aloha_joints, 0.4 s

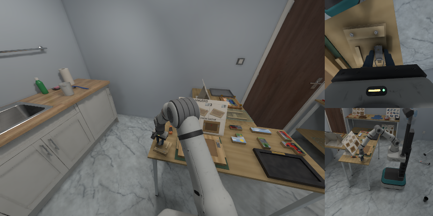R joints -29 45 94 0 40 45, 565 283 827, 0 0 -100, 27 96 0, 30. Torso joints 480. Base. Camera 11 166 1531, 82 15 -55, 18 -98 0
[-0.511, 0.784, 1.649, -0.004, 0.707, 0.792, 0.27, 0.480, 0.000, 0.000, 0.000]

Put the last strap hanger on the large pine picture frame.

[-0.511, 0.785, 1.647, -0.003, 0.710, 0.791, 0.14, 0.480, 0.000, 0.000, 0.000]
